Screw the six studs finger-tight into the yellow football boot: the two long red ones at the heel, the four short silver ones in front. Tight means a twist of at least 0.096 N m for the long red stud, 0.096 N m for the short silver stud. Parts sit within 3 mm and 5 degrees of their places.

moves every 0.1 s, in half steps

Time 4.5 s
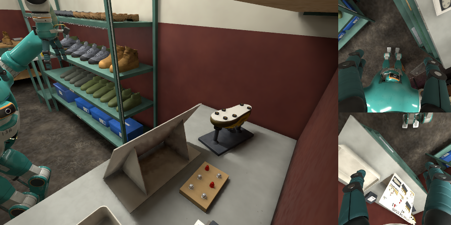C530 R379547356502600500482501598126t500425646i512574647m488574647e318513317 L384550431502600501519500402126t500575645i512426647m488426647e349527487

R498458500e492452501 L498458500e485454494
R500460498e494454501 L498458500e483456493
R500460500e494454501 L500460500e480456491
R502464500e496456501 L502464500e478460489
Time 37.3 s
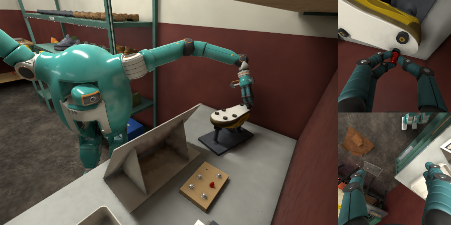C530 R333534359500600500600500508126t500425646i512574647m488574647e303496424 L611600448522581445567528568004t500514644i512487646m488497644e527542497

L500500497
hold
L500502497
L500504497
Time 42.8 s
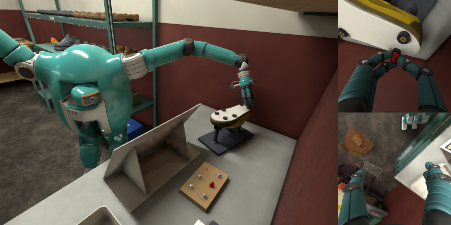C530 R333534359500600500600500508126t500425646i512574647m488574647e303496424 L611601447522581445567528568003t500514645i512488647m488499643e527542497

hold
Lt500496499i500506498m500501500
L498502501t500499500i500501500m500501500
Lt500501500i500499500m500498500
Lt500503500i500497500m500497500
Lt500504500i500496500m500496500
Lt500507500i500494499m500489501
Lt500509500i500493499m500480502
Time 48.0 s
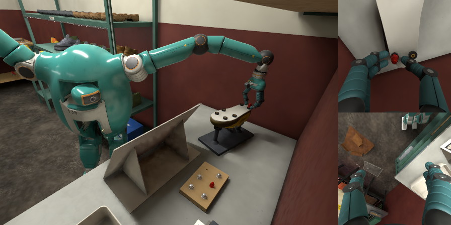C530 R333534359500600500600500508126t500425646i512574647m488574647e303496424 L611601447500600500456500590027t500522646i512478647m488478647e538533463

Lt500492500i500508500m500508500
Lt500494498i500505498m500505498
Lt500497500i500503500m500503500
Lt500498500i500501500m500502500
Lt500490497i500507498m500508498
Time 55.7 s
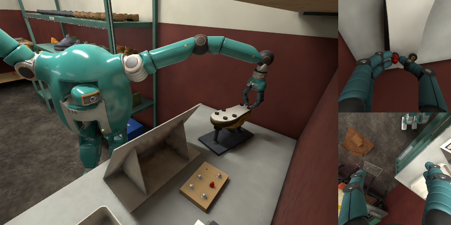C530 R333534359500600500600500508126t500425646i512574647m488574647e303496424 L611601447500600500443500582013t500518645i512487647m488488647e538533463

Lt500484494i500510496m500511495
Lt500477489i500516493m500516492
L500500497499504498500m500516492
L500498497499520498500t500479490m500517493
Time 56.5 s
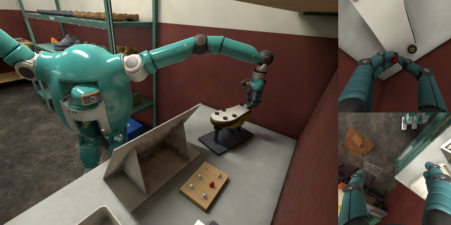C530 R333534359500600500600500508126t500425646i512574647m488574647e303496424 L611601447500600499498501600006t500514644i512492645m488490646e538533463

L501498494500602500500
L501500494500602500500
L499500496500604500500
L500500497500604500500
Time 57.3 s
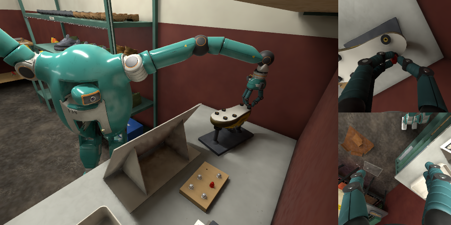C530 R333534359500600500600500508126t500425646i512574647m488574647e303496424 L611601447500600501599500513005t500514645i512492645m488490646e539534463

L497500497500604500500
L497500497498604501500
L497500497500604500500
L497500497500604500500
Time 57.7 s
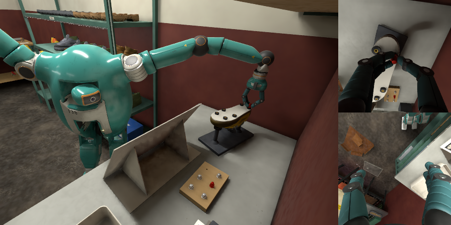C530 R333534359500600500600500508126t500425646i512574647m488574647e303496424 L611601447500600501573501432005t500514645i512492645m488490646e539534463

L497498497498604501500
L497498497498604501500
L499498498500604500500
L497498500500604500500t500481491m500515493e500504510
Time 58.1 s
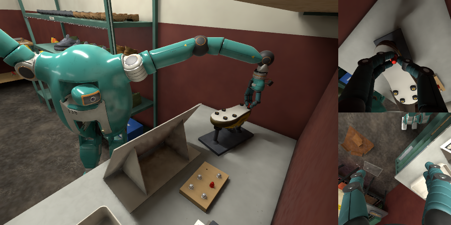C530 R333534359500600500600500508126t500425646i512574647m488574647e303496424 L611601447500600501513501401005t500513644i512491645m488490646e538534464

L497498500500602500500
L499500498498600501500
L500500500500600500500t500482491i500512494m500514493
L500500500500602500500m500514494
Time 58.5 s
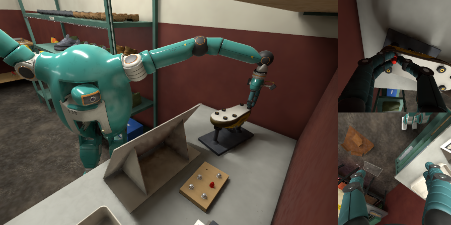C530 R333534359500600500600500508126t500425646i512574647m488574647e303496424 L611601447501600500432501427005t500513644i512491645m488490646e538535465

L498500501500602500500t500483492
L500500500500602500500
L500500500501596502500
L500500500501558502500
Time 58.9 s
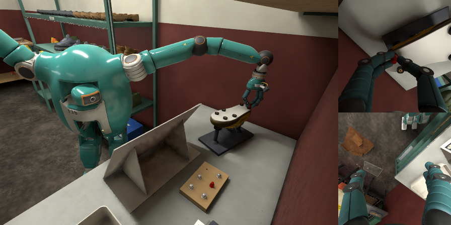C530 R333534359500600500600500508126t500425646i512574647m488574647e303496424 L611601447501600500401501489005t500513645i512492645m488490646e538535466

L500500500498520501500
hold
L500500500500500500500
hold
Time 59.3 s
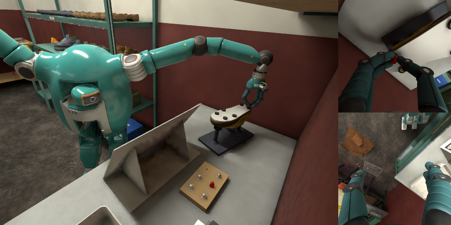C530 R333534359500600500600500508126t500425646i512574647m488574647e303496424 L611601447501600499400501493005t500513645i512492645m488490646e538535466

hold
L500498500500496500500t500487494i500509496m500510496
L500498500500488500500t500495498i500503499m500504499
L500498500500468500500t500501500i500499500m500499500
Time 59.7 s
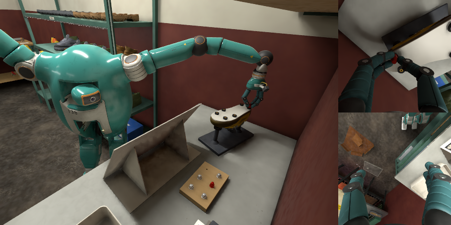C530 R333534359500600500600500508126t500425646i512574647m488574647e303496424 L611601447501600499401501489006t500514645i512492645m488490646e538535466

L500500500500444500500t500502500i500497500m500498500
L500500497501416502500t500503500i500496500m500497500e502506496
L500500497501396502500t500504500i500495500m500496499
L500500500500388500500t500507500i500489501m500492500
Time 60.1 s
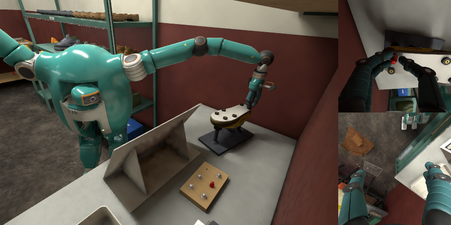C530 R333534359500600500600500508126t500425646i512574647m488574647e303496424 L611601447500600500432501427014t500518645i512487645m488485646e539535465

L500500503500386500500t500505501i500489502m500492500
L501500502500386500500i500492501m500494500
L501500502500384500500i500497501
L500500500500386500500
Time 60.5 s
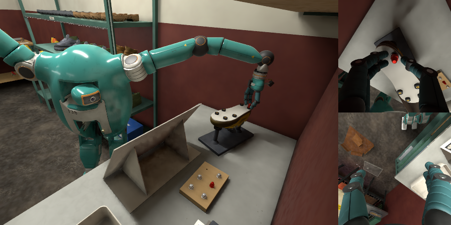C530 R333534359500600500600500508126t500425646i512574647m488574647e303496424 L611601447500600501513501401026t500522646i512478646m488479646e539534464

L500500500500386500500
L500500500500386500500
L500500500500388500500
L500500500500386500500
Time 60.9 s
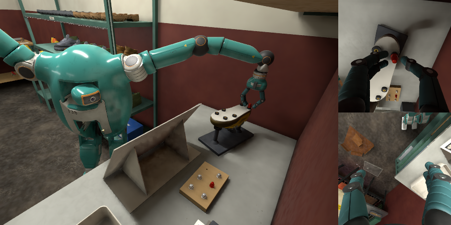C530 R333534359500600500600500508126t500425646i512574647m488574647e303496424 L611601447500600500584500446026t500522646i512479647m488478646e539534463

L502500499500384500500e501504502
L500500500500384500500
L500502500500386500500
L500502503501386502500
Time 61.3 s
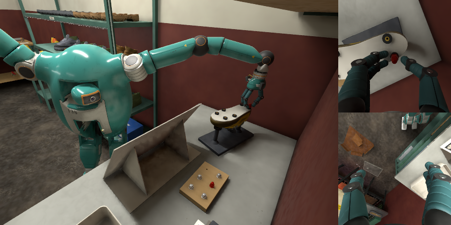C530 R333534359500600500600500508126t500425646i512574647m488574647e303496424 L611601447500600500598500520026t500522646i512479647m488478646e539534463

L499500498500388500500
L500500500500386500500
L500500500500386500500
L500500500500386500500
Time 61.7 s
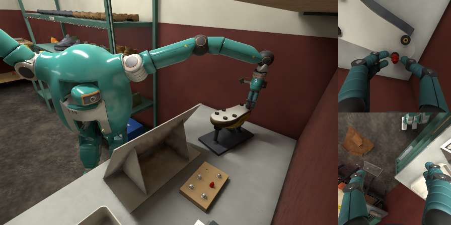C530 R333534359500600500600500508126t500425646i512574647m488574647e303496424 L611601447500600500538500592026t500522646i512479647m488478646e539533463

L500498500500384500500
L500500500500384500500
L499500498500390500500
L499500498500418500500
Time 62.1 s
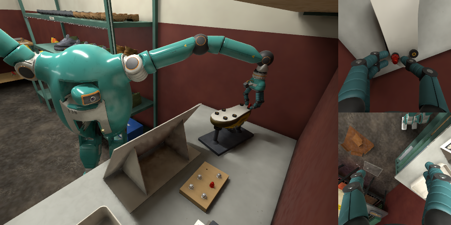C530 R333534359500600500600500508126t500425646i512574647m488574647e303496424 L611601447500600500457500590026t500522646i512479647m488478646e538533462

L500500500500452500500
L500502500500478500500
hold
hold
hold
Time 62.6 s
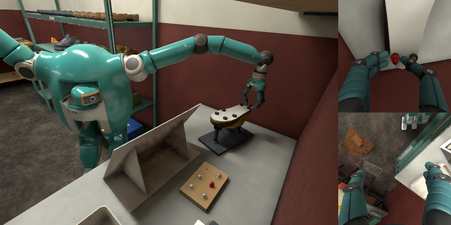C530 R333534359500600500600500508126t500425646i512574647m488574647e303496424 L611601447500600500444500583026t500522646i512479647m488478646e538532462

L500498503t500494500i500509500m500507501
Li500511500m500511501
Lt500494500i500506500
L500500500500502500500t500494500i500505500
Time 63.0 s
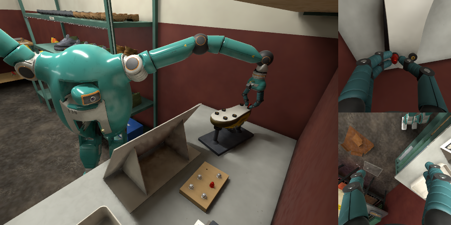C530 R333534359500600500600500508126t500425646i512574647m488574647e303496424 L611601447500600500444500583013t500517646i512487647m488486647e538532462

L500500500500518500500t500495499i500503499m500502499
L500500500500540500500t500489496i500508497m500506497
L500500497500568500500t500484492i500511495m500511494
L500500497500592500500t500486493i500509496m500510495
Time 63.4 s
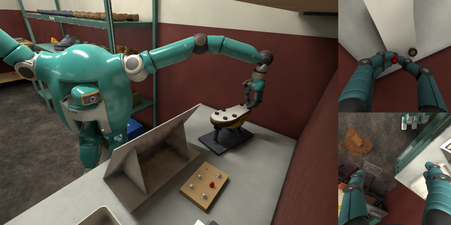C530 R333534359500600500600500508126t500425646i512574647m488574647e303496424 L611601447500600500472500596007t500514646i512491646m488489646e538532462

L502500499498600501500t500486494i500508497m500510496
L500498497498602501500t500485494i500508497m500511496
L500498497500602500500t500484492i500510496m500512495
L500498497500602500500
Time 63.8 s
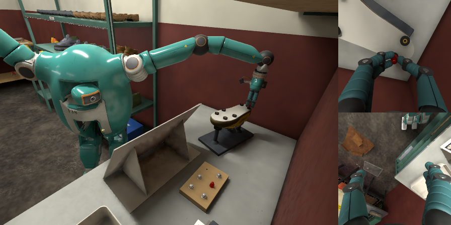C530 R333534359500600500600500508126t500425646i512574647m488574647e303496424 L611601447499600500555501584006t500514645i512492645m488489646e538533462

L500498497500602500500t500484493i500508497
L500498497500600500500t500485493
L497498497500602500500
L497498497500602500500
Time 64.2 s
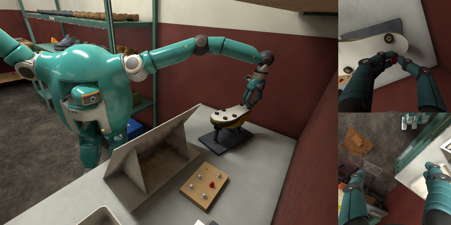C530 R333534359500600500600500508126t500425646i512574647m488574647e303496424 L611601447499600501598500521006t500514645i512492645m488489646e539533462

L497496497498600501500t500485494m500510496
L499496498498602501500e498504507
L497498500500602500500
L497498500500602500500t500486494i500507497
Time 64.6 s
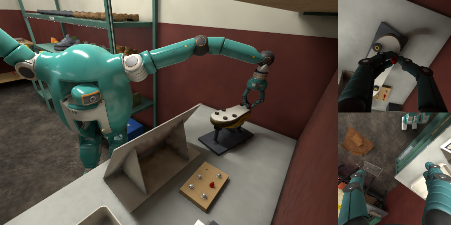C530 R333534359500600500600500508126t500425646i512574647m488574647e303496424 L611601447500600501584501446006t500514646i512492646m488489646e539534463

L497498500500602500500t500487494i500506497m500509496
L497498500500600500500t500488495i500506498m500509497
L498498501500600500500m500508497
L498498501500602500500i500506498
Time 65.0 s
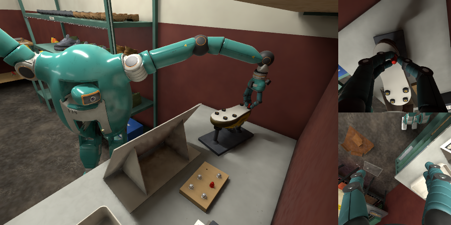C530 R333534359500600500600500508126t500425646i512574647m488574647e303496424 L611601447500600501523501403007t500514646i512491646m488489646e539534463

L497498503500602500500t500489495
L498498504500602500500i500505498m500508497
L500498503500600500500t500490496
L500496503500602500500m500507497e501506507
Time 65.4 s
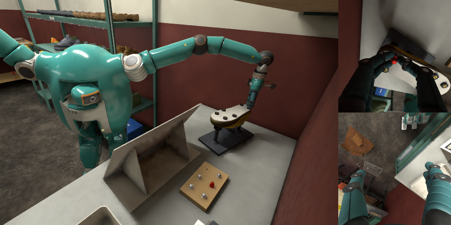C530 R333534359500600500600500508126t500425646i512574647m488574647e303496424 L611601447501600500448501414007t500514646i512491646m488489646e538533464

L500498503500602500500
L500498503500602500500i500504498
L501498504500600500500
L500498503500594500500
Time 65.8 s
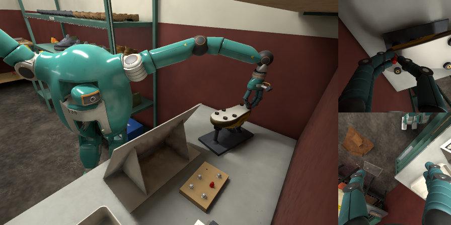C530 R333534359500600500600500508126t500425646i512574647m488574647e303496424 L611601447500600499403500475007t500514646i512491646m488489646e538534465

L500498503502558499500
L501498502500520500500
hold
hold
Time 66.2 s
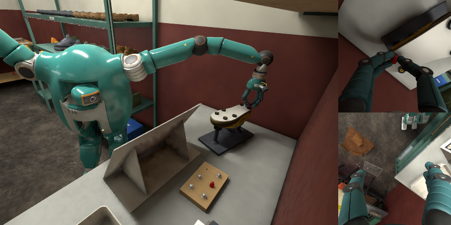C530 R333534359500600500600500508126t500425646i512574647m488574647e303496424 L611601447500600499400500492007t500514646i512491646m488489646e538534465

L501498502502494499500t500492497m500505498
L501498502502486499500t500497499i500501499m500502499
L501498502500466500500t500501500i500499500m500499500
L501498502500442500500t500502500i500497500m500498500
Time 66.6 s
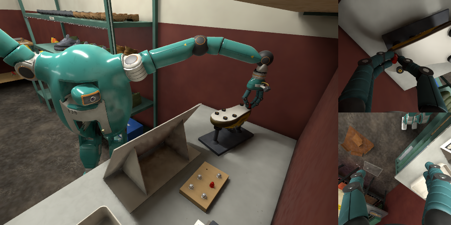C530 R333534359500600500600500508126t500425646i512574647m488574647e303496424 L611601447501600500403500474009t500515646i512491646m488488646e538534465

L500498500500414500500t500503500i500496500m500497500
L500500500500394500500t500504499i500495500m500495500
L500500500500388500500t500507499i500489500m500492500
L502500499500386500500i500490501
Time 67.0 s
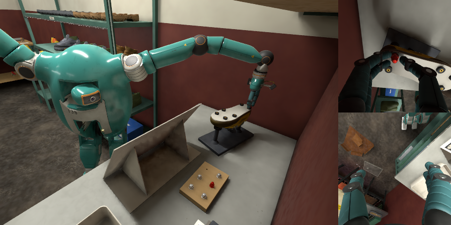C530 R333534359500600500600500508126t500425646i512574647m488574647e303496424 L611601447500600500441501419018t500519645i512485646m488484646e538533464

L502500499500386500500t500503500i500493501
L499500498500386500500e500502503
L500500500500386500500
L500500500500386500500
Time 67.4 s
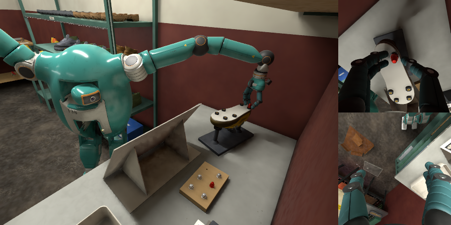C530 R333534359500600500600500508126t500425646i512574647m488574647e303496424 L611600447500600500525500403027t500523645i512479647m488479646e539534463

L500502500500386500500
L500500500500386500500
L500500500500386500500
L500500500500384500500
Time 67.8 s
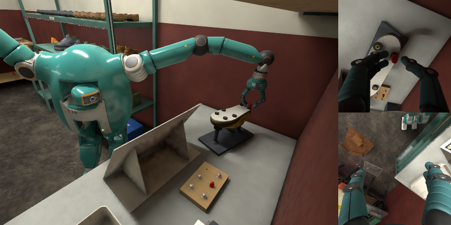C530 R333534359500600500600500508126t500425646i512574647m488574647e303496424 L611601447500600500595500467027t500522645i512479647m488479646e539534462

L500500500500386500500
L500500500500386500500
L500500500500386500500
L500500500500386500500
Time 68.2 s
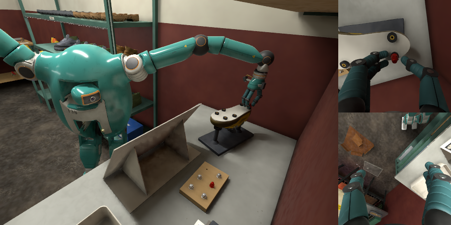C530 R333534359500600500600500508126t500425646i512574647m488574647e303496424 L611601447499600500591501542027t500522645i512479647m488479646e539533462

L500500500500388500500
L500500500500386500500e501504504
L500500500500384500500
L500500500500384500500
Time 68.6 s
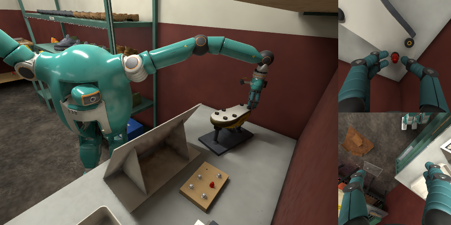C530 R333534359500600500600500508126t500425646i512574647m488574647e303496424 L611601447500600500515500599027t500522645i512479647m488479646e538533462

L500498503500386500500
L500500500500392500500
L499502498500418500500
L500504497500450500500
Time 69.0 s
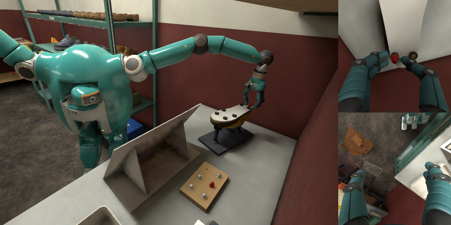C530 R333534359500600500600500508126t500425646i512574647m488574647e303496424 L611601447500600500452500588027t500522645i512479647m488479646e538532462

L500500500500476500500
L500500500
hold
hold
Lt500492500i500508500m500508500
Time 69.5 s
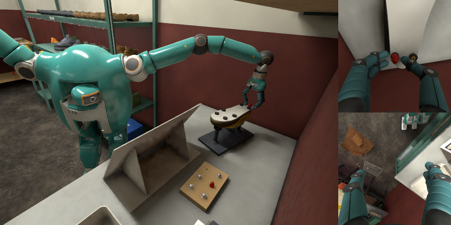C530 R333534359500600500600500508126t500425646i512574647m488574647e303496424 L611601447500600500443500582026t500522645i512479647m488479646e538532462

Lt500498499i500502499m500502499
Lt500490497i500508498m500508498
Lt500496500i500505500m500505500
Lt500497501i500503501m500503501
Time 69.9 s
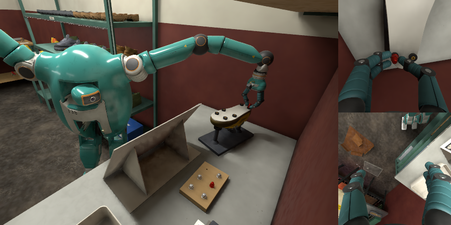C530 R333534359500600500600500508126t500425646i512574647m488574647e303496424 L611601447500600500443500582013t500516645i512486646m488486646e538532462

Lt500504501i500503501m500502501
Lt500498499i500501499
Lt500488495i500508497m500508497
Lt500478491i500514494m500514494
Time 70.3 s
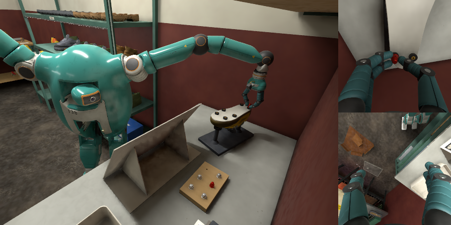C530 R333534359500600500600500508126t500425646i512574647m488574647e303496424 L611601447500600500443500582008t500515645i512490645m488489646e538532462

Lt500477489i500515493m500516492
Li500513494m500515493
hold
L502498499499510498500
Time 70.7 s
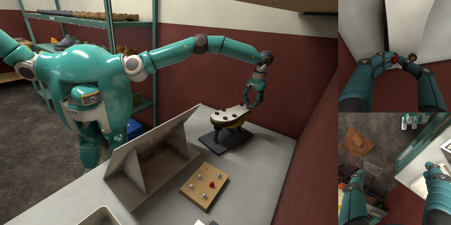C530 R333534359500600500600500508126t500425646i512574647m488574647e303496424 L611601447500600500444500583006t500513644i512491645m488490645e538532462

L500498497499530498500
L500500497500554500500i500514494
L500500497500580500500
L500500497500598500500
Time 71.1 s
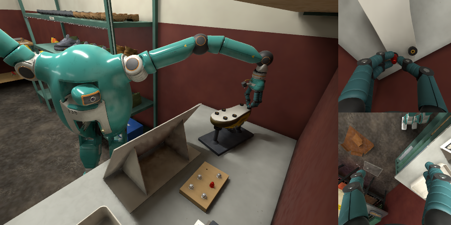C530 R333534359500600500600500508126t500425646i512574647m488574647e303496424 L611601447500600499488501599005t500513644i512491645m488490645e538532462

L500498497500602500500
L500498497500602500500
L500500497500602500500
L500500497500604500500
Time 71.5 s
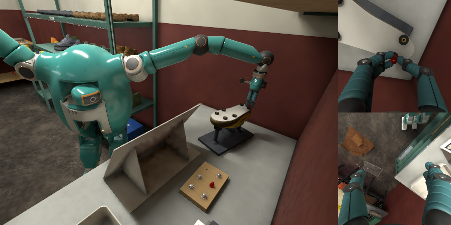C530 R333534359500600500600500508126t500425646i512574647m488574647e303496424 L611601447499600500561501579005t500513644i512491645m488490645e538533462

L500498497500604500500
L497498497500604500500
L497498497500602500500e498500510
L499498498500602500500
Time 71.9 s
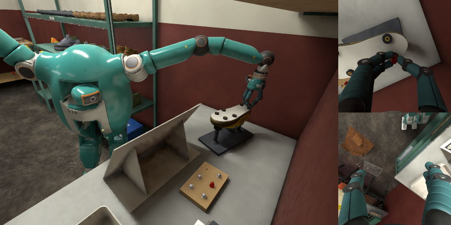C530 R333534359500600500600500508126t500425646i512574647m488574647e303496424 L611601447499600500599501513005t500513644i512491645m488490645e539534462

L497498500500602500500
L497498500499602498500
L499498498499602498500
L499498498500604500500
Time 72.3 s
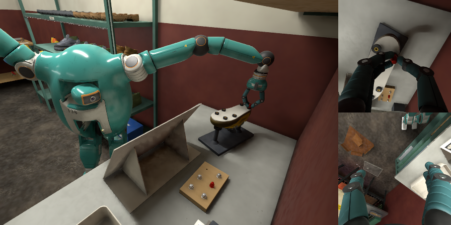C530 R333534359500600500600500508126t500425646i512574647m488574647e303496424 L611601447500600501580501440005t500513644i512491645m488490645e539534463

L497498500500602500500
L498498501500602500500
L500498500498602501500
L500498500498600501500
